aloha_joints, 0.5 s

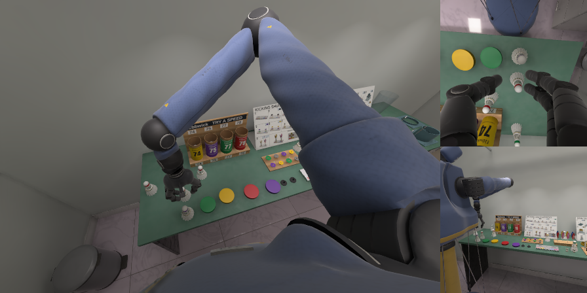R joints 102 11 -113 134 -67 -5 119, 448 40 184, 1 0 -100, 0 100 0, 45, tips 0 -35 176, 15 32 178, -15 33 178. Torso joints 782. Base. Camera 132 -27 816, 63 -20 -75, -30 -95 0
[1.783, 0.191, -1.965, 2.333, -1.176, -0.092, 2.081, 0.29, 0.000, -0.035, 0.176, 0.015, 0.032, 0.178, -0.015, 0.033, 0.178, 0.782, 0.000, 0.000, 0.000]

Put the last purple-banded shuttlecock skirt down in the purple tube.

[1.673, 0.111, -2.032, 2.292, -1.160, -0.216, 2.110, 0.30, 0.000, -0.035, 0.176, 0.015, 0.033, 0.178, -0.015, 0.033, 0.178, 0.783, 0.000, 0.000, 0.000]
